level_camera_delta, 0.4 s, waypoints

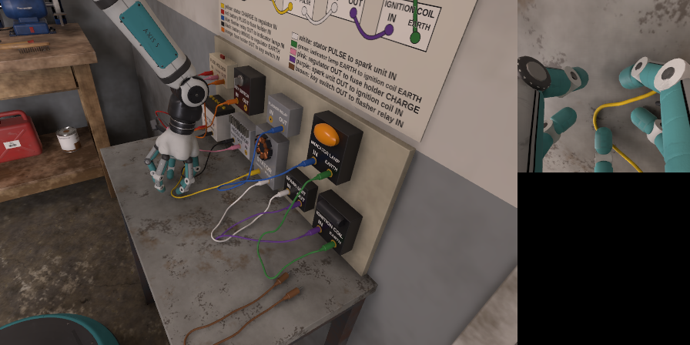R -202 529 663, -24 96 -14, 97 23 -10, 55, tips 0 -35 146, 34 -11 146, 21 29 147, -21 29 146, -34 -11 146. Base. Camera 553, 3 59 80, 100 -5 0

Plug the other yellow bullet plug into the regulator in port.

R490501498500500500501t500500500i500500500m501501501r500500500l500500500 B500500500
